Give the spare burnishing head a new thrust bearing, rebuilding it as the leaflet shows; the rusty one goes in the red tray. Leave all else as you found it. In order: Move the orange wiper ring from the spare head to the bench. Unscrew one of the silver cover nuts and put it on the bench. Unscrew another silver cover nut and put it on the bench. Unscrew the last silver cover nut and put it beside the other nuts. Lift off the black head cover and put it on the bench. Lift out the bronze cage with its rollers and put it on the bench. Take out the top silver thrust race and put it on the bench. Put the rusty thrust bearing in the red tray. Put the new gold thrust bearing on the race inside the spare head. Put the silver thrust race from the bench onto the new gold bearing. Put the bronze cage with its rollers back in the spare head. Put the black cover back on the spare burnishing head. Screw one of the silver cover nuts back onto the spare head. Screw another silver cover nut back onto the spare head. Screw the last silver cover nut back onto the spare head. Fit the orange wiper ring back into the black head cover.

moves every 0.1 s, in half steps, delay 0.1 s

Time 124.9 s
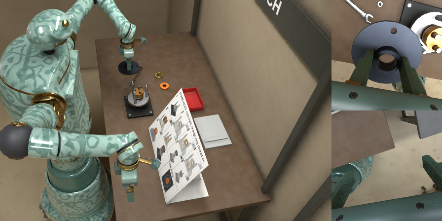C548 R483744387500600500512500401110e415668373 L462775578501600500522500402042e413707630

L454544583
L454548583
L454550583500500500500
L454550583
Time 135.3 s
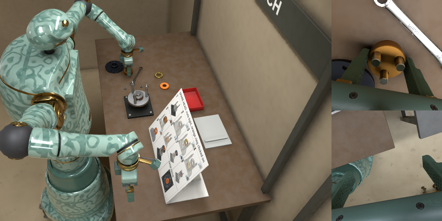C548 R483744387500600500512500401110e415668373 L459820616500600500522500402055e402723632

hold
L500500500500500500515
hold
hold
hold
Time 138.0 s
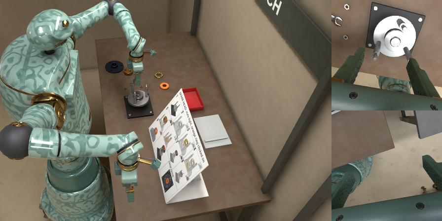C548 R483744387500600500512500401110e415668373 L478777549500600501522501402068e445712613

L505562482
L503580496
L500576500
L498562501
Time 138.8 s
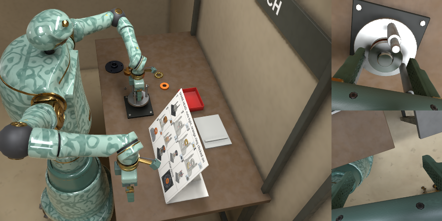C548 R483744387500600500512500401110e415668373 L479799547500600500522500402068e448725610

L500500500
L500500500500500500482
hold
hold
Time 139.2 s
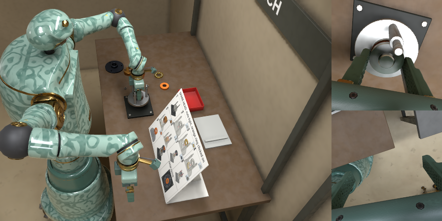C548 R483744387500600500512500401110e415668373 L479799548500600500522500402053e448725610

hold
L499498498500500500496
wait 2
L501486497499500498490
L501472497
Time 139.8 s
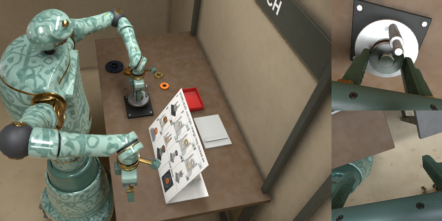C548 R483744387500600500512500401110e415668373 L479798548500600500522500402053e448725610

L499454498
L499440498
L499424498
L497416504501500502500
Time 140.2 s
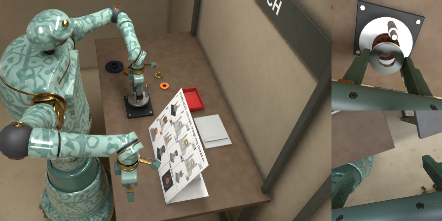C548 R483744387500600500512500401110e415668373 L479786547501600500522500402053e447717611

L490430516
L481452534
L468474561
L456490582
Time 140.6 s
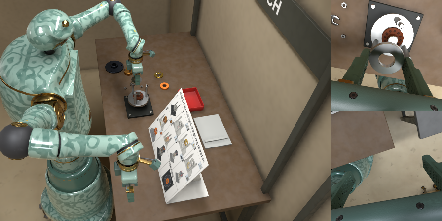C548 R483744387500600500512500401110e415668373 L475775554501600500522500402053e440711617

L449504595
L449516595
L451540587
L456564578
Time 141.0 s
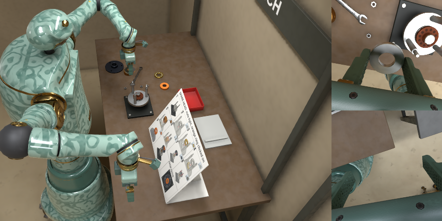C548 R483744387500600500512500401110e415668373 L464779574501600500522500402053e418715629

L462578572500500500500
L466584566
L465586564
L466586562
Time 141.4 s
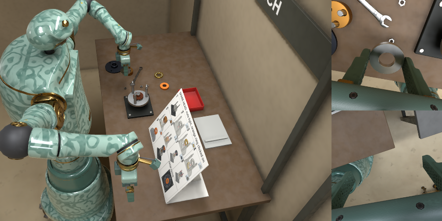C548 R483744387500600500512500401110e415668373 L457797589500600500522500402053e403720632

L473588549
L483588533
L492572515
L497554504
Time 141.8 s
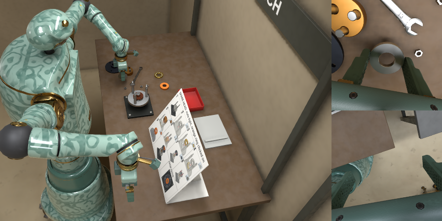C548 R483744387500600500512500401110e415668373 L453815597500600500522500402053e401723632

L499536498
L499522498
L500510500
hold
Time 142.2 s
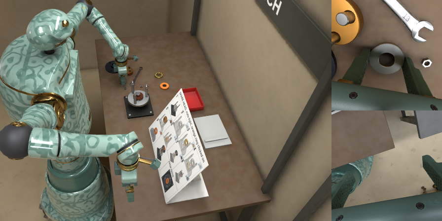C548 R483744387500600500512500401110e415668373 L452821596500600501522500402053e404725631

hold
hold
L500500500500500500500
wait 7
L500500500500500500516
hold
hold
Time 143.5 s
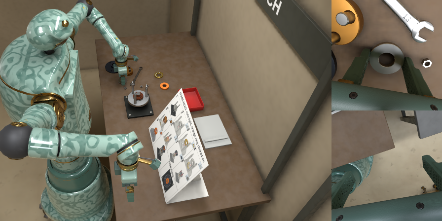C548 R483744387500600500512500401110e415668373 L452821597500600501522501402069e404725631

hold
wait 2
L500488500
L500474500498500501500
L500448496
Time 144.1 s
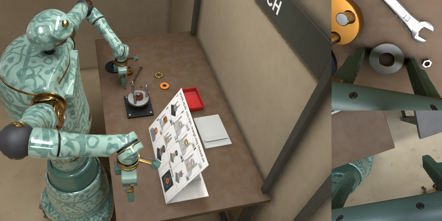C548 R483744387500600500512500401110e415668373 L453819597500600501522501402069e403725632

L504424489
L514412473
L523412457
L529414446
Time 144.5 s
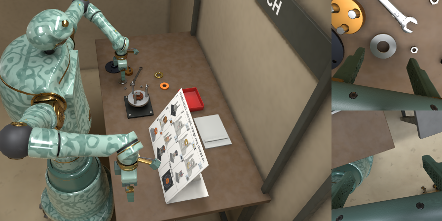C548 R483744387500600500512500401110e415668373 L454803593500600500522500402069e401721632

L532416442
L532416439
L533418437
L536430429e581470480
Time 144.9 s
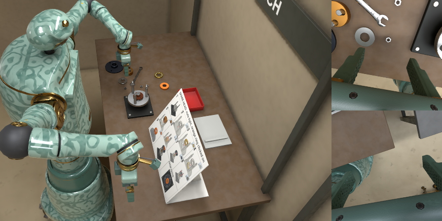C548 R483744387500600500512500401110e415668373 L461785580500600500522500402069e413718630

L542444419e598468467
L548468412e607480454
L549488409500500500500
L546500413
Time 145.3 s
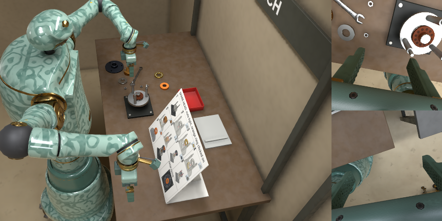C548 R483744387500600500512500401110e415668373 L471775562500600500522500402069e434713621

L541508421
L528526444
L515544468
L507570488
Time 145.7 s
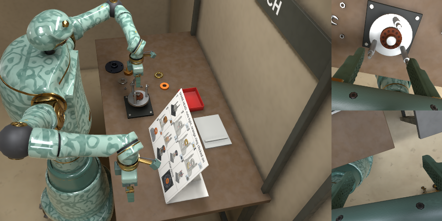C548 R483744387500600500512500401110e415668373 L478779548500600500522500403069e447715611

L502586499
L498582501
L498566501
L498546501
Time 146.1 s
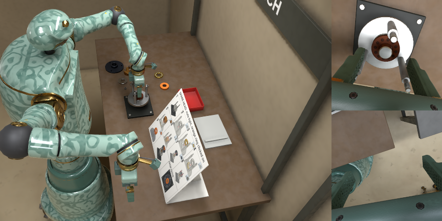C548 R483744387500600500512500401110e415668373 L479795547500600500522500403069e448726610

L498530501
L500516500
hold
hold
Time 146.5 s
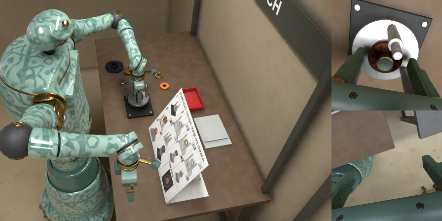C548 R483744387500600500512500401110e415668373 L479801547500600500522500402069e448728610

L498498501500500500481
hold
hold
hold
